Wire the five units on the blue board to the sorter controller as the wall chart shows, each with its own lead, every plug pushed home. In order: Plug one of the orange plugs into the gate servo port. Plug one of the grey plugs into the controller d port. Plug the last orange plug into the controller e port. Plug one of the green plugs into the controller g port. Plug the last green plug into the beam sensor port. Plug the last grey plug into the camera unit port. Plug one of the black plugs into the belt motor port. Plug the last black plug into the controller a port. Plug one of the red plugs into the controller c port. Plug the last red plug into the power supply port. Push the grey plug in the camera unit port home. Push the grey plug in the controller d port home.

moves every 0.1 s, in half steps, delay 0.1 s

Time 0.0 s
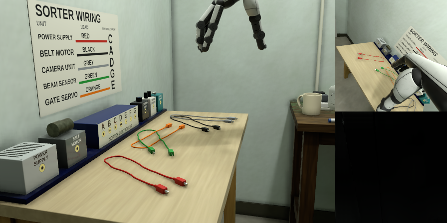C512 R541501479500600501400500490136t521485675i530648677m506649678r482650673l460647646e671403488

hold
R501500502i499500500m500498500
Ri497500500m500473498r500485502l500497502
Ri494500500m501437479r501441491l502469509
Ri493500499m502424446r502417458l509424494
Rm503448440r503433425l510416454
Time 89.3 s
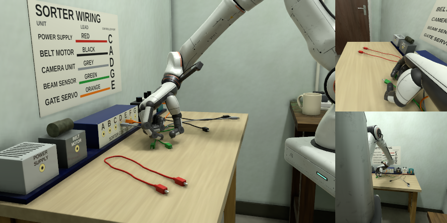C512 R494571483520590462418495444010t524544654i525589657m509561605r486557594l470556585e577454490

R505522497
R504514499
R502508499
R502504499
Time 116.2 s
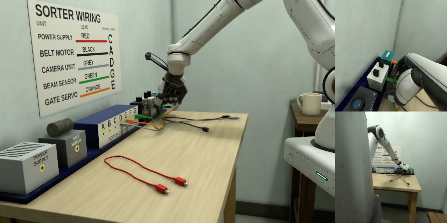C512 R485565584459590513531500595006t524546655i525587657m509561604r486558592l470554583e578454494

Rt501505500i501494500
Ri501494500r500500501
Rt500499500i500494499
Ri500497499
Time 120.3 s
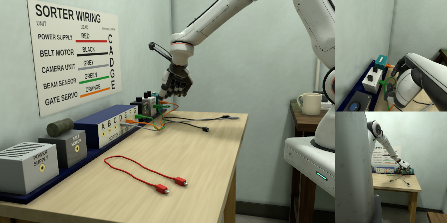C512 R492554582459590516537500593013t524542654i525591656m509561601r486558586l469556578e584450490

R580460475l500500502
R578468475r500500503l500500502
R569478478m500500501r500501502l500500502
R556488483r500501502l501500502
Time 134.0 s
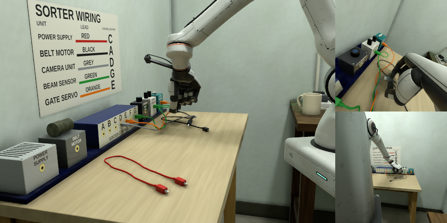C512 R502565554486599505531500595002t525550654i526582657m509564589r486561579l469559572e585448482

Rt501508497i501490495m500501499l500501499
Rt501505498i501493496
hold
hold
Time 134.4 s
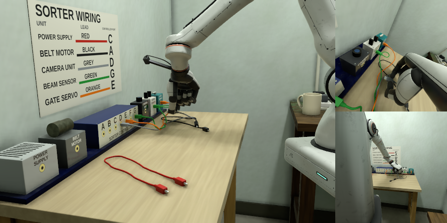C512 R501565554486599504531500595002t525549654i526582657m509564588r486561579l468560572e585448482

Rl501499500
R502498499
R502498501
hold
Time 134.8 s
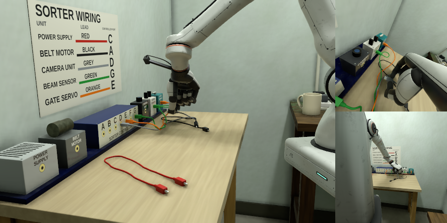C512 R501565554486599504530500595003t526549654i526582656m509565588r486561579l469559572e585448482

R502498499
hold
hold
R492498502500502500500
R479498506
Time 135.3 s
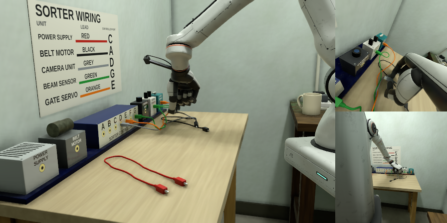C512 R501565554486599504531500595003t526549654i526582656m509565588r486561579l469559572e585448482

R467498509500502500500
R463496510500504500500t500508497i502492496m500500501l500500501
R460496513500506500500t500510496i502490495
R458496513t500511495i502489494
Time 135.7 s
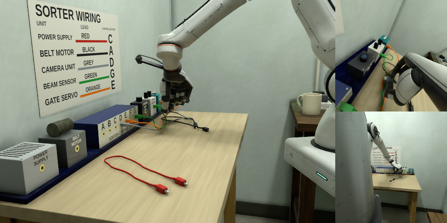C512 R494565557486599505533500594003t526549654i526582656m509565589r486561579l468559572e580451484

R458496513501504502500t501513495i502488494l501500500
R461496510501504502500t501514494i503486493
R467498509t501515493i503485492
R473498509
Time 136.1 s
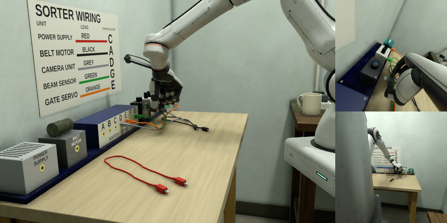C512 R484564559487599505536500593002t526550654i526582657m509565589r486561579l469559572e572456487

R481498507
R487498506t501513494i503486493
R492496502t500509496i501491495m500500499
R494496502t500506498i501493497
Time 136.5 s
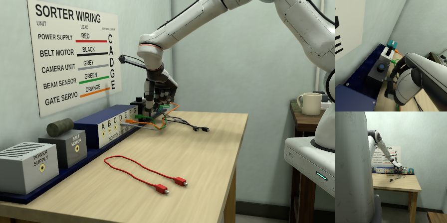C512 R480564561486599505536500593002t526550654i527582657m509565589r486561579l469559572e568459488

hold
hold
Rt501508497i502492496
R500498500t501509496i502490495
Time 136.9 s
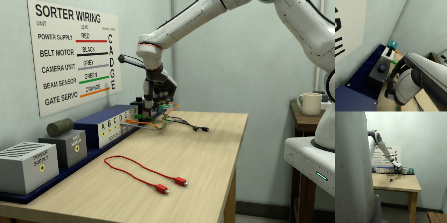C512 R480564561486599505536500593003t525549655i526582657m509565588r486561579l469559572e568459488

Rt501512494i502487493m500499501
R498498501t502517492i503483490
R496498501t502519490i503481488
hold
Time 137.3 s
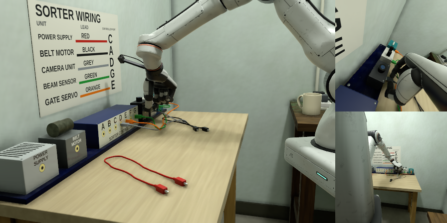C512 R479564561486599505536500593001t525550654i528582657m509564589r486561579l469559572e568459489

R496496501t503520490i498480489
R492494500t506521489i492483490
Rt507519490i494483490m500501499
hold
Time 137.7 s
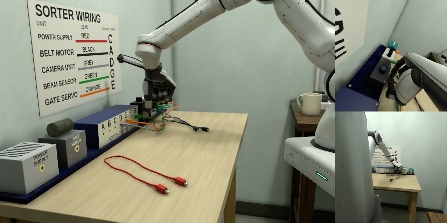C512 R478564561486599505536500593002t522549655i526582657m509564589r486561579l469559572e567460489

Rt506521489
Ri500480488
hold
hold
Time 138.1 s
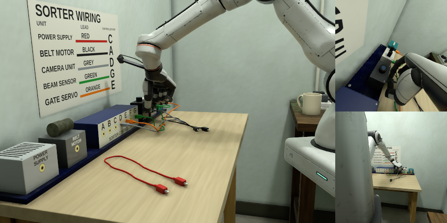C512 R479564561486599505536500593001t524550655i529581657m509565588r486561579l469559572e567460489

hold
R499498498500502500500
R496498499500506500500
R494498500500508500500
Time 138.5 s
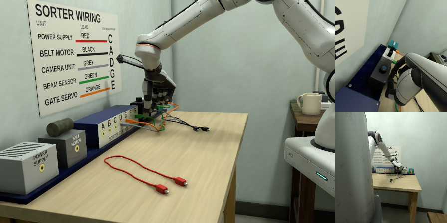C512 R478564561486599505537500593001t524550655i528581657m509565588r486561579l469559572e567460489

R492498500500508500500
R490500501501506502500
R490500501501504502500
R490500501500504500500
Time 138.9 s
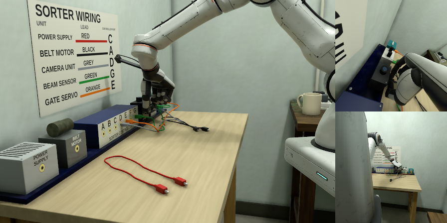C512 R477564562486599506543500590001t524550655i528581658m509565588r486561579l469559572e565462489

Rt507521489i502480487
R498500499500502500500
R498498501500504500500
R496498501500504500500t504521489i503481488
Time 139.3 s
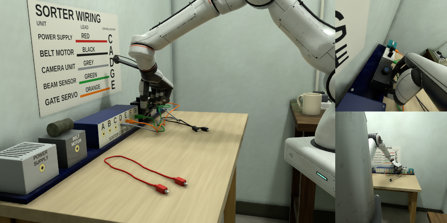C512 R476565562487599507545500589002t526550655i526581657m509565588r486561579l469559572e563463490

hold
R500496500500494500500i500480487
R496492499501484502500t501519489i494483489
hold
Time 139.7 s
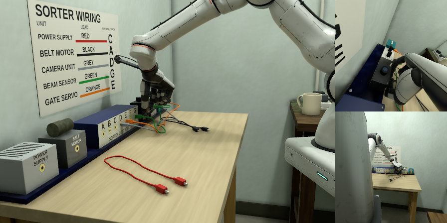C512 R476564562486599507544500590001t526550655i531581657m509565588r486561579l469559572e564463490

R504500499t501519490i503482489
R502498499501498498500t500518490
Rt499514493i503486492m500500499r500501499l500501499
Rt499509495i500491494
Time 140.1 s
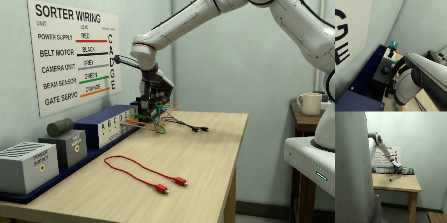C512 R476564562487599506541500591001t524550655i528581657m509565588r486561579l469559572e564462489

hold
Ri501490494m500500501l501499500
Rr499500500l501499501
hold
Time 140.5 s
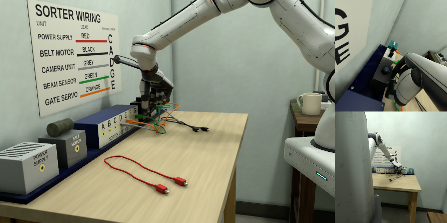C512 R476565562487599506541499591002t523549655i526581656m509564588r486562578l468560571e564462489

hold
hold
hold
Rt500510495
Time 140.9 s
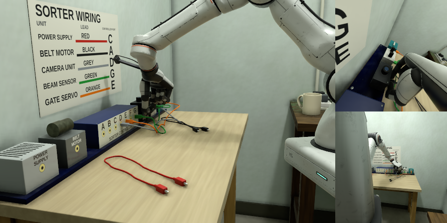C512 R476565562487599506541499591002t523549655i526580656m509565588r485562579l468560572e564462489

hold
hold
hold
hold
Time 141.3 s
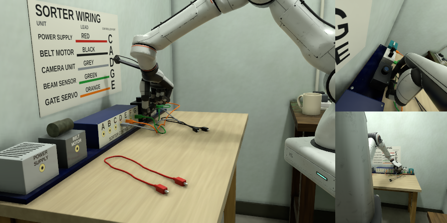C512 R477565562487599506541500591002t522549655i526580656m509565588r485562579l468560572e564462489

hold
R517496495
R530498490
R534496489
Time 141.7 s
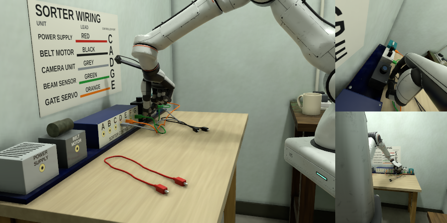C512 R479564561487599506541499591002t522549655i526580656m509565588r485562579l468560572e565461489

R534498489t500512494i502489494
R534498489t500511495i502490495
R532498489t501510495i502491495
R532498489t501511495i502490495
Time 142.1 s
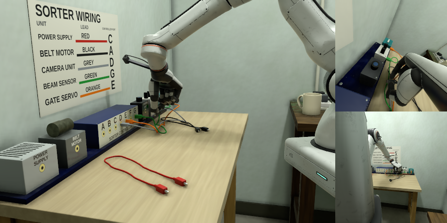C512 R486565559487599506540500591002t521549655i526581656m509565589r485562579l468560572e571457487

R534498489t501510495i501491495
R534498489
R534496489
R534498489
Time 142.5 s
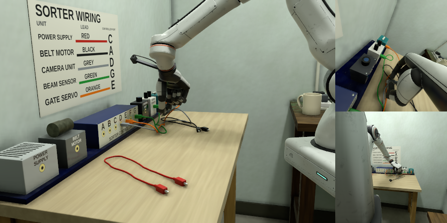C512 R493564556486599506540500591002t521549655i526581656m509565589r485562579l468560572e576453485

R533498491
R533498491
R532500489
R521498492
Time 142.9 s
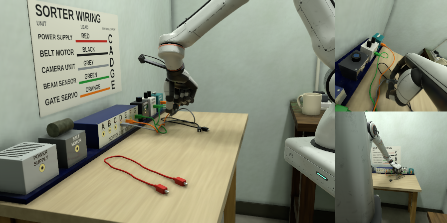C512 R500564554486599506540500591002t521549655i526581656m509565588r485562579l468560572e581450483

hold
hold
hold
hold
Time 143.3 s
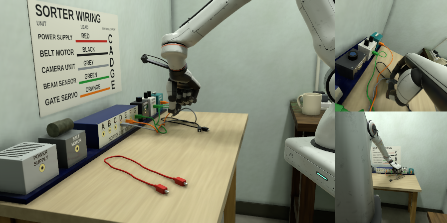C512 R501564554487599506540500591002t521549655i526581656m509565589r485562579l468560572e583449483

hold
hold
R511492495
R525482491
R543476484
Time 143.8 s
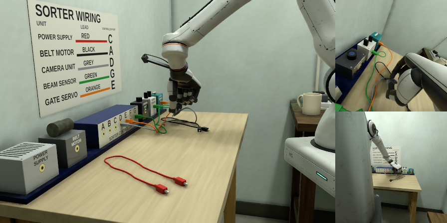C512 R503563553487599506541500591002t521549655i526581656m509565589r485562579l468560572e584449482

R560478476498498501500
R567486472498496501500t501511495i502490495
R565494472500494500500t502513493i503488493
R565502470t502515492i503486492
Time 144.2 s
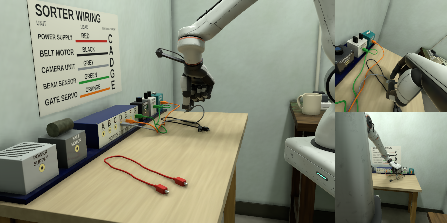C512 R516560548486599506538500592002t521549655i526581656m509565588r485562579l468560572e596444477

R566508470499496498500t502517491i503484491
R563514471499496498500t502519490i502482489
R563520471499496498500t503521489i503481488
R561526471499496498500t506516493i499488494
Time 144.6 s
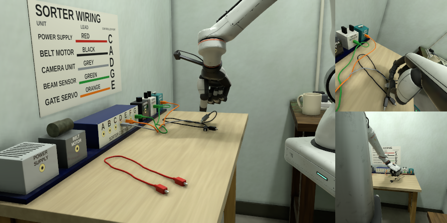C512 R530562541486599506535500594000t521559650i532570651m509565588r485562579l468560572e608441472

R555532473500496500500t507513495i498491496
R539528481500496500500t506496505i499503505m499497517r501495515l502496513
R517514493t506500504i499502504
Rt505499502i499502502
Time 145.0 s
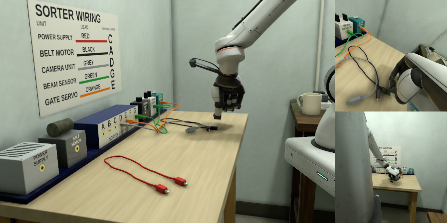C512 R540568536485599505532500595000t521557654i527573655m509561598r486558588l470556579e616440469

Rt503509496i501492496m500501500r500501500l500501500
R500500500500500500500m500500495r500500496l501500496
Rt502503499i501496499r500500496l502501496
Rt501501499i500499499m500500495r500500496l501501496
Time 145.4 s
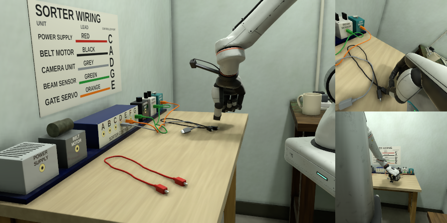C512 R540569537486599505532500595000t523558654i527573656m509561601r486557590l470556582e616440469

R500498500t501500499l500500498
R495490497500494500500t501497500i500504500m500500499r500500499l500499500
R490484492500488500500t501490500i499512500m499500503r500500503l500500502
R480480489500478500500t500486502i498517500m499498505l500499502
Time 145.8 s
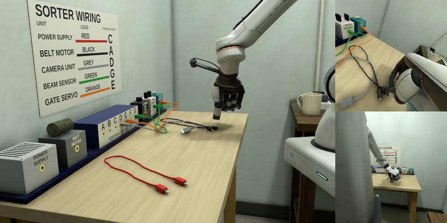C512 R539567536485599505529500596000t524555654i527576656m509561598r486557588l470556579e617440469

R474480486500470500500t500489500m500499505r500500503l500500503
R469482483500468500500i499507500m500500503r499500503
R468486482501466502500m501501502r499500503l500500503
R466488482499466502500m500501502
